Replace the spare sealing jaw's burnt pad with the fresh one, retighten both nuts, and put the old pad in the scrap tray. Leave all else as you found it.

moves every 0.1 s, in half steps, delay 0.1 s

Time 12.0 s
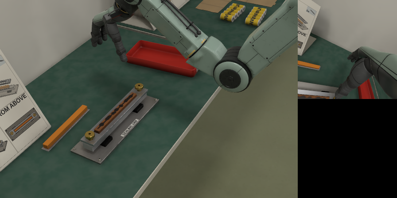C538 R465671538500600500433500574115t519487648i527625649m505626650r484626645e554659485

hold
Rm500498500
Ri497500500m500477498r500488501
Ri495500500m501448482r500451492
Ri493500499m502435455r502430465
Rm502453450r503440438
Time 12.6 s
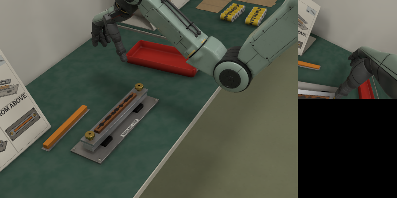C538 R465671538500600500433500575092t519487648i522623649m506573631r483577636e554659485

Rm502480464r504472444
hold
Rm500498492
Ri500501500m500499494
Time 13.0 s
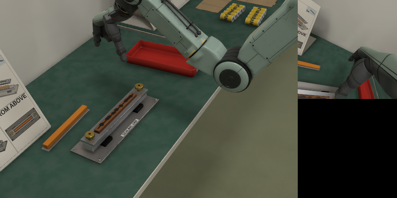C538 R465671538500600500433500575081t520487647i520621650m508553594r487549580e554659485

R504504500500498500500t500503501i500499500
R512512499500496500500t500505501
R524526496500492500500t500508501i500495500
R535538495500488500500t500507500i500494500
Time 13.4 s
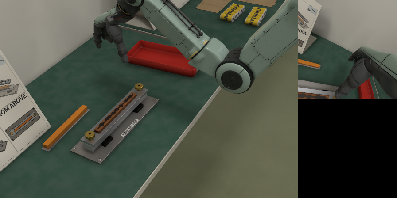C538 R468674538500600500431500572074t520492649i520618650m508552590r487549580e557661485

R539544493500484500500t500507500i500492500
R539544493500484500500
R539544493500486500500t500506500i500494500
R541546493500486500500t500508500i500495500
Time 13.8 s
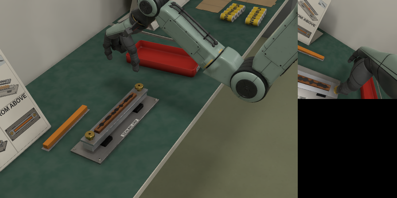C538 R477684536500600501423500564062t520500649i520610650m508552590r487549580e568667481

R541546493498484500500t500511500i500492500
R541544493498484500500t499511500i499491500
R535536495500488500500t500511500i500489500
R524528496500492500500t500511500i500489500
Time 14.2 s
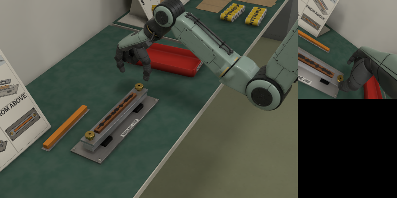C538 R485694535500600500416500555044t519513649i519599650m508552590r487549580e578671478

R514516499500494500500t500509500i500495500
R504506498t500502500i500495500
Rt500502500
R500500500t500502500i500495500r500500499
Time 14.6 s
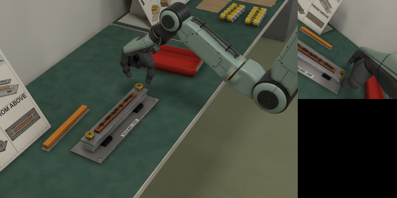C538 R487696534500600500415500552033t519519649i520591650m508552590r487549580e580672477

Rt500499500i499500500r499500500
R500504500t500502500i500499500
R500508500t500504499i500495499m500500499r500500499
R500514500t501508499i501492499m500500496r500500496
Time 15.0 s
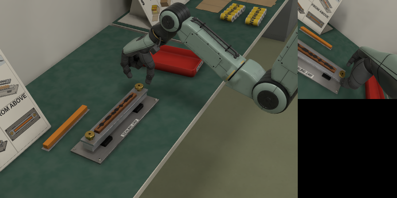C538 R487697535500600500415500552030t519522649i520589650m508552589r486549580e580672477

R500518500t500502500i500499500m500501500r501500500
R500520502t500501500i500500501r500500501
R500522502t499497501i499502501
R500522500t500499500m500500501r500500501
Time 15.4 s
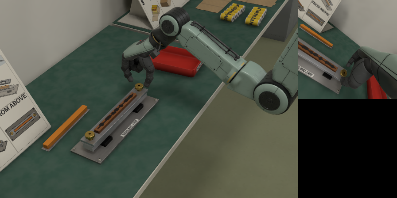C538 R487701535500600500415500552026t520525648i520587650m508553589r487549579e581672476

R500522500i500499499
R500518502t500501500i500498500
R502512502t500505500i500494499m500500499r500500499
R502508500t500501500i500499500m500500501r499500500
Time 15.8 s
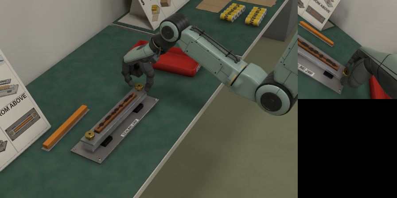C538 R487705535500600500415500552025t520525648i520585650m508552589r487548580e582672475

Rt500502500i500498500m500500501r499500500
Ri500502500m500500501r500500501
Ri500499500
Rt500504500i500495500
Rt500508500i501492500
Rt499510500i500495500
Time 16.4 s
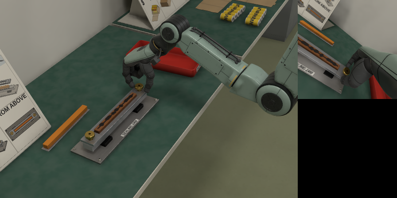C538 R487705535500600500415500552019t520529649i520582650m508552590r486548580e582672475

Rt500504500i501495500
Rt500499500i500499500
Rt500502499i500496499m500500499r500500499
Rt501507498i501492498m500500496r500500496
hold
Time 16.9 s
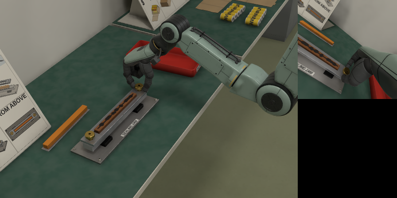C538 R487705535500600500415500552013t520533648i520578650m508552589r486549580e582672475

Ri501492498m500500496r500500496
Rm500500496r500500497
R500500500t500506499m500500496r500500497
Rm500500496r500500497
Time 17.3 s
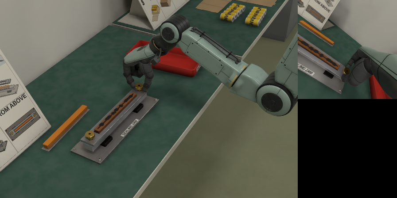C538 R487705535500600500415500552012t520534648i520578650m508553584r487549574e582672475

Rm500500496r500501497
hold
Rm500500496r500501497
hold
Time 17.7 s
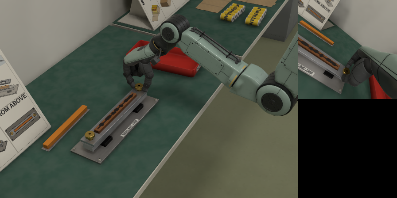C538 R487705535500600500415500552012t519534648i520578650m508553579r486550571e582672475

Rt501509498i502490498m500501498r500501497
Rt501511497i502488497
Rt501512497i502487497m500501499r500502499
Rt501512497i502486496r500501499
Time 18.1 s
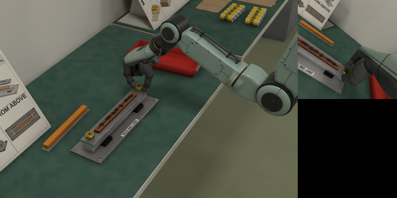C538 R487705535500600500415500552012t520535648i521578650m508554576r486551567e582672475

Rt501512497
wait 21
R500500500500496500500
R500500500500486500500
R500500500498476498500
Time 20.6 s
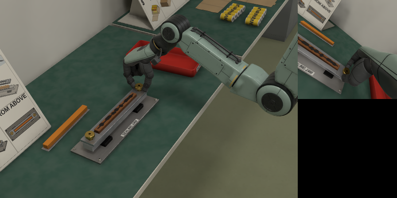C538 R487705535499600501412499548011t520535648i521576650m508554576r486551567e582672476

R500500500498470498500
R500500500500468500500
R500500500500470500500
R500500498500470500500
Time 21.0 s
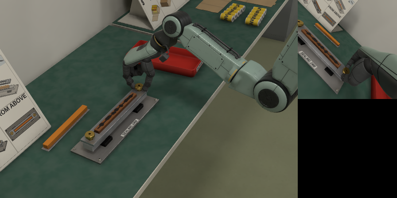C538 R487705535500600501404500527011t522535648i521576650m508554576r486551567e581671479

R500500500498470500500t497512497i502489497
R500500500498470500500
R500500500500470500500
R500500500500470500500
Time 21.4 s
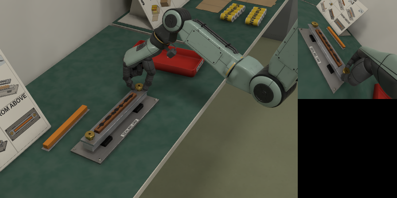C538 R487705535500600500400500504011t523535648i521576650m508554576r486551567e579670483

R500500500500470500500
R500500502500470500500
R500500502498468498500
R500500500498468498500t496511497i502488497
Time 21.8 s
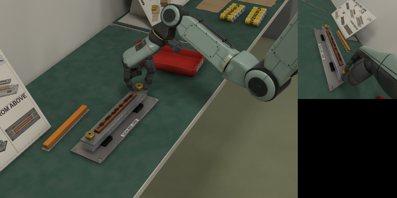C538 R487705535500600500402500481011t522536648i521577650m508554576r486551567e575668488

R500500500500470500500
R500500500500470500500
R500500502500470500500
R500500502500474500500
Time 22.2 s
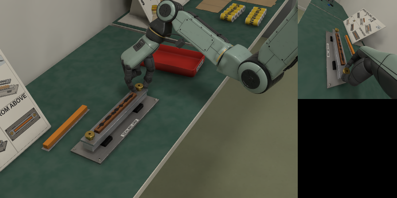C538 R487705535500600500409500458011t520536648i521576650m508554576r486551567e572665493

R500500502500484498500
hold
hold
R500500502500498500500
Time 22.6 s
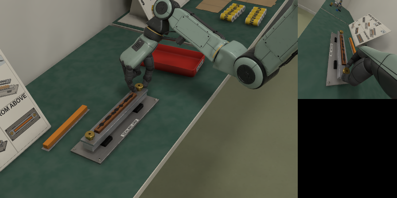C538 R487705535500600500412500452011t520536648i521577650m508554576r486551567e570664494

R500500500500484500500
R500500500500468500500
R500500500500462500500
R500500502500462500500
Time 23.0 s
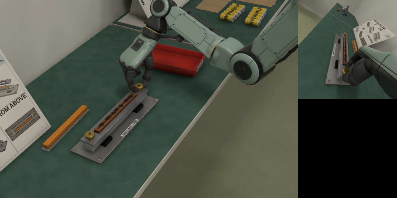C538 R487705535499600500423500436011t520536648i521577650m508554576r486551567e566661498

R500500500500462498500
R500498500500462498500
R500498500500464500500
R500500500500466500500
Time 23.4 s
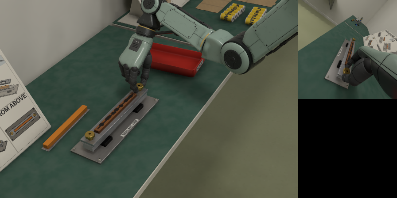C538 R487705535499600500445500417011t519536648i521577650m508554576r486551567e560655503

R500498500500466498500
R500498500500470498500
R500500500500482500500
hold
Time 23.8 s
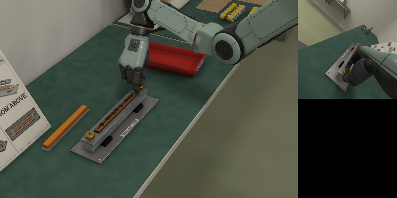C538 R487705535500600500463500407011t519536648i521577650m508554576r486551567e556651506

R500498500
Rt501511497
R500500500t501507498i501492498
Rt500502500i500498500
Rt499500500i500501500
Rt500499500
Ri500501500
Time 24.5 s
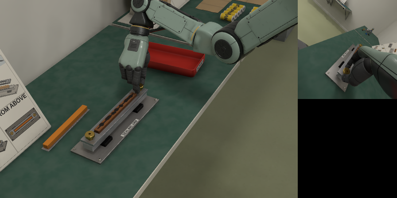C538 R487705535500600500463500407013t519534649i521578650m508554576r486551567e555651506

Rt500499500i500501500
Rt500496500i500504500
hold
Ri499505500
Rt500499500i499505500
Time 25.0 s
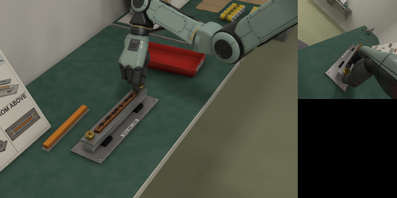C538 R487705535500600500463500407018t519530649i521580650m508554576r486551567e555651506

Ri499505500
Ri499505500
Ri499505501
Ri499506501
hold
hold
Ri499506501
hold
Ri499507501
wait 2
R498500496500504500500
R498500498500518500500
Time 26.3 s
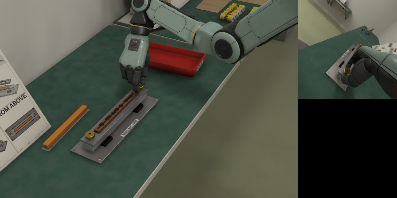C538 R488705535500600500462500407019t518530649i520581649m508554576r486551567e556651506

R498500498500530500500i500508502
R498500498500534502500
R498500500500536502500
R498500500500494500500i498508501
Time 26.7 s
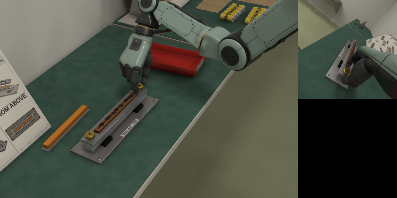C538 R488705536500600500441500419019t518530649i522581650m508554576r486551567e561656503

Ri498508501
hold
Ri498508500
hold
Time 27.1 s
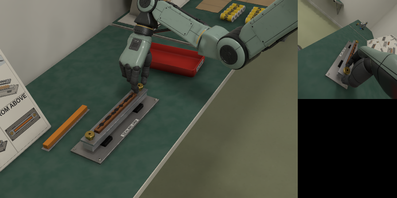C538 R488705536500600500449500414019t518530649i521582650m508554576r486551567e559654504

R498500496500498500500
R496500496500484500500
R496500496500470500500
R498500496500462500500i499507501
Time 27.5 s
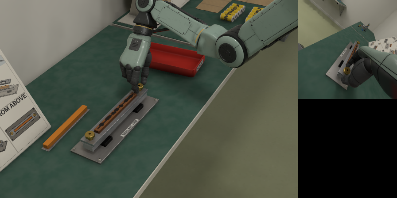C538 R488705536500600501459500409019t518530649i520582650m508554576r486551567e557652506

R500500496500460498500
R500500496500462498500
R500500496500464500500
R500500496500478500500i500506501
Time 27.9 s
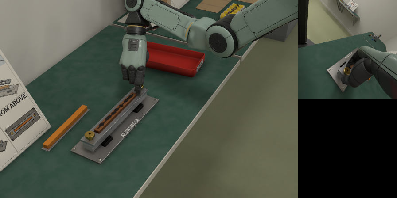C538 R488705536499600501487501401020t518530649i520584650m508554576r486551567e550645509

R498500498500492498500i500505501
hold
Ri500501500m500500501r500499501
Rt501501500i500497499m499499514r500497513
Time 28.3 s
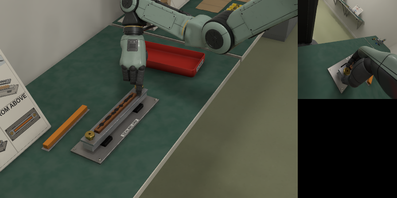C538 R488705536500600501490501400021t518530649i520586651m508554576r486551567e549644509

Rt501505500i500492499
Ri500493499
R502500500i500495500
Rt500503500i500496500m500500501
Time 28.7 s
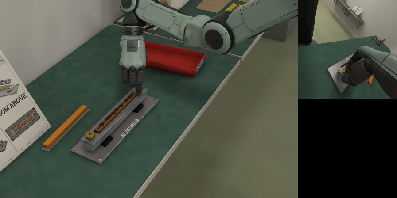C538 R488705535500600501490501400013t519534649i520580650m508552589r487548580e549644509

Rt500503500i500496500
Rt500504500i499500500
Rt500501499i500497499
Rt500505498i501493498m500500498r500500498
Rt501509497i502489497m500500496r500500496
Rt501510498i502488497
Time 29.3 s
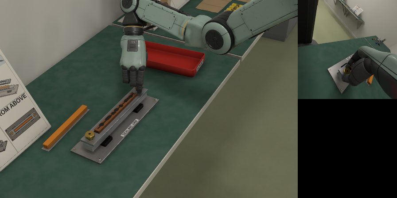C538 R488705535500600501490501400010t519536648i521578650m508552588r487549578e549644509

Rm500500496r500500496
Rt501510498m500500496r500500497
Ri501488497r500500497
Rt501510497m500500496r500501497
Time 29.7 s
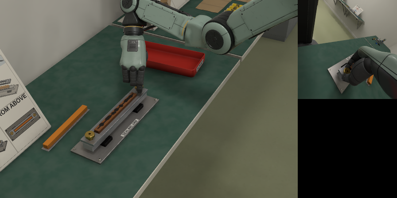C538 R488705535500600501490501400009t520537648i521578650m508553583r487549574e549644509

Rm500500496r500501497
Ri502488497r500501497
Rm500500497r500501497
Rm500501497r500501497
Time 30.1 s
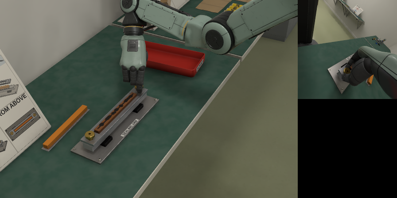C538 R488705535500600501490501400009t520537648i521577650m508553579r486550570e549644509

hold
R500500500m500501498r500501498
hold
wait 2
R500500500500498500500
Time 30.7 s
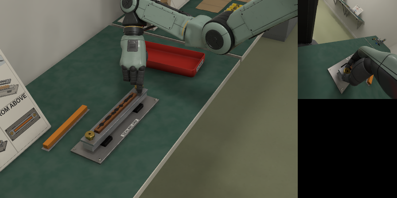C538 R488705535500600501490501400010t520537648i521577650m508554576r486551567e549644509

hold
R500500500500498500500
hold
hold
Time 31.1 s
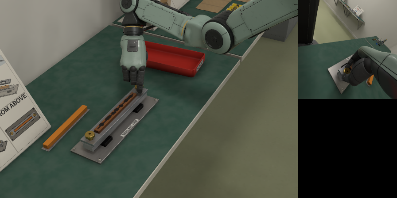C538 R488705535500600501492501400010t520537648i521577650m508554576r486551567e549644509

hold
R500498500
hold
R500498500
hold
R500496500
hold
R500500500
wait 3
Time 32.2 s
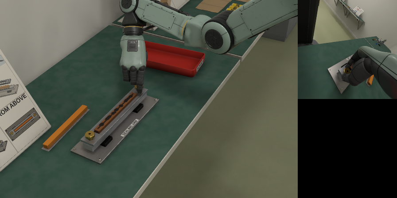C538 R488705535500600501492501400010t520537648i521577650m508554576r486551567e549644509

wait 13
Rt500505499i500494499
Rt500501500i500499500
R500500500t500499500i500501500
hold
Rt500499500i500501500
Rt500499500
Rt500496500i500504500
hold
Rm500499502r500499502
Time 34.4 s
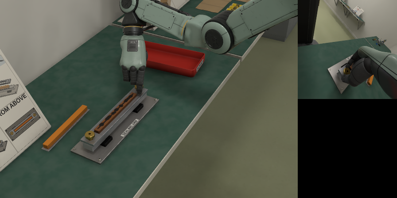C538 R488705535500600501492501400017t520532648i521582650m508554576r486551567e549644509

Rt500498500i499501500m500499507r500498506
Rm500498509
Rm500499509r500499507
Rm500500506r500499507
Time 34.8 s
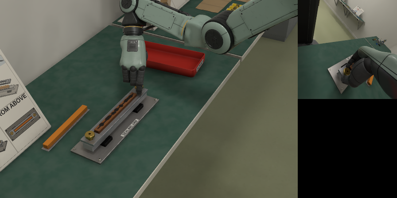C538 R488705535500600501492501400018t520530648i520583650m508552585r487549573e549644509

Rm500501504
hold
Rm500501502r500500501
Rr500500501
Rm500500501
hold
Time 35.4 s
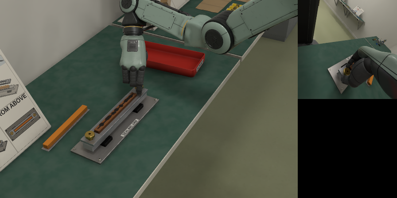C538 R488705535500600501492501400019t519530648i520583650m508552589r487548580e549644509

hold
R500500500500508500500
R500500500500522500500
R500500500500532500500
R498498500500534500500
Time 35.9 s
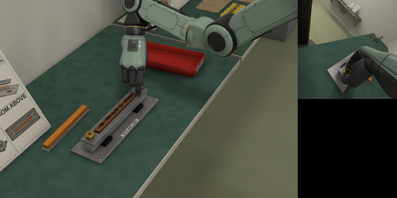C538 R488705535501600500477501403019t519530648i521583650m508552589r487548580e552647508

R496500502500536502500t500499500
R498500502500488500500
hold
R494502502
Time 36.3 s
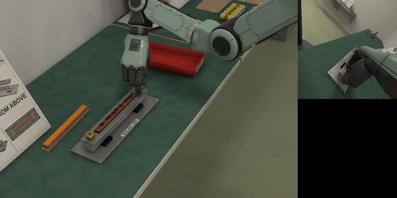C538 R488705535501600500476501403019t519529648i520583650m508552589r487548580e552648508

hold
hold
R500500498500498500500t500497500i499505500
R498500500500494500500t500493501i499510500
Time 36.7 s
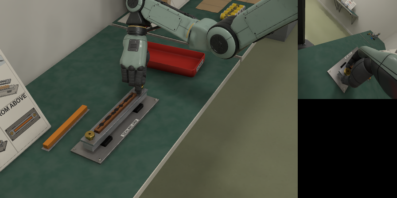C538 R488705535501600500477501403020t519529648i520582650m508552589r487548580e552647508

R498500500500492500500t500491500i499515499
R498500498500492500500i499516500
R498500496500492500500t500496500i499516500
R498502496500490500500
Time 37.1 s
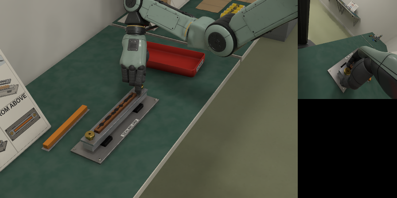C538 R488705535501600500483500401036t519520649i519597649m508552589r487548580e551646508

R498500500500492500500i500499500
R500500502500492500500i500494501
R502498502500492500500
Ri500496500
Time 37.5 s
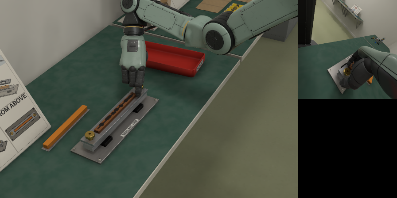C538 R488705535501600500489500401035t519519649i519595650m508552589r487548580e549644509

R500500498
hold
hold
hold
